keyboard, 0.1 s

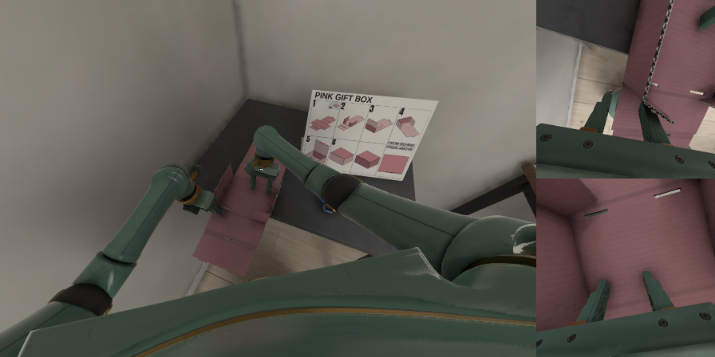R -29 594 360, -12 94 -32, -94 0 34, 50. L -196 578 265, 23 97 6, 93 -20 -32, 41. Base. Camera 1461, 0 82 57, 100 0 0

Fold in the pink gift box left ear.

L> d1 r1 w2 j1 x1
